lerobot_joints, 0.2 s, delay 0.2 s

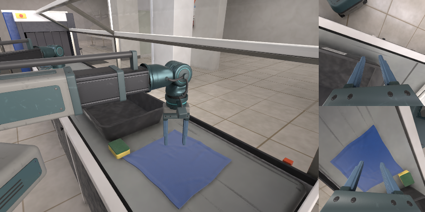R joints 53 80 48 0 -90 -61, 371 -593 158, 0 0 -100, -14 99 0, 50. L joints -9 124 187 0 -90 -12, 755 65 158, 1 0 -100, 35 94 1, 40. Torso joints 657. Camera -139 -611 529, 90 13 -42, 13 -99 -1
{"right_j1.pos": 52.9, "right_j2.pos": 80.0, "right_j3.pos": 48.5, "right_j4.pos": 0.1, "right_j5.pos": -89.8, "right_j6.pos": -60.6, "right_grip.pos": 63, "left_j1.pos": -8.5, "left_j2.pos": 123.6, "left_j3.pos": 186.6, "left_j4.pos": -0.2, "left_j5.pos": -89.6, "left_j6.pos": -11.9, "left_grip.pos": 50, "t1.pos": 657.1}

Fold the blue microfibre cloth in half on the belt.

{"right_j1.pos": 54.0, "right_j2.pos": 87.7, "right_j3.pos": 56.2, "right_j4.pos": 0.0, "right_j5.pos": -90.0, "right_j6.pos": -68.3, "right_grip.pos": 42, "left_j1.pos": -15.9, "left_j2.pos": 118.9, "left_j3.pos": 180.3, "left_j4.pos": -0.1, "left_j5.pos": -90.0, "left_j6.pos": -21.4, "left_grip.pos": 45, "t1.pos": 656.8}
